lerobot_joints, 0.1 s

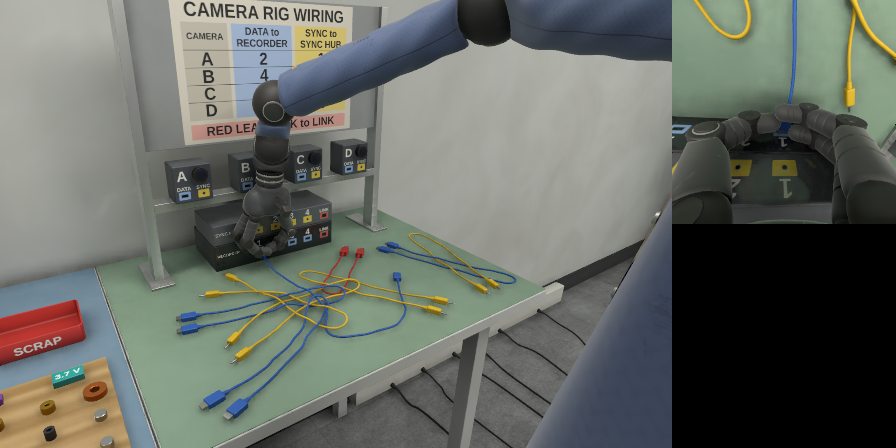R joints 97 13 -121 72 -56 11 59, 951 -27 833, 12 7 -99, -6 100 6, 1, tips 0 -15 160, 15 -1 156, -15 17 163. Torso joints 705. Base. Camera 63 336 1296, 78 -50 -38, -53 -85 2
{"j1.pos": 97.3, "j2.pos": 13.0, "j3.pos": -121.3, "j4.pos": 71.9, "j5.pos": -56.5, "j6.pos": 11.1, "j7.pos": 59.2, "grip.pos": 0, "thumb_x.pos": 0.0, "thumb_y.pos": -15.1, "thumb_z.pos": 159.6, "index_x.pos": 15.2, "index_y.pos": -1.0, "index_z.pos": 155.9, "middle_x.pos": -15.2, "middle_y.pos": 16.9, "middle_z.pos": 162.5, "t1.pos": 705.0, "forward.pos": 0.0, "left.pos": 0.0, "turn_left.pos": 0.0}

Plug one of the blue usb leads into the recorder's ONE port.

{"j1.pos": 97.3, "j2.pos": 13.0, "j3.pos": -121.3, "j4.pos": 71.8, "j5.pos": -56.6, "j6.pos": 11.2, "j7.pos": 59.2, "grip.pos": 4, "thumb_x.pos": 0.0, "thumb_y.pos": -18.6, "thumb_z.pos": 159.6, "index_x.pos": 15.2, "index_y.pos": 2.5, "index_z.pos": 155.8, "middle_x.pos": -15.2, "middle_y.pos": 20.9, "middle_z.pos": 162.5, "t1.pos": 704.9, "forward.pos": -0.1, "left.pos": 0.0, "turn_left.pos": 0.0}
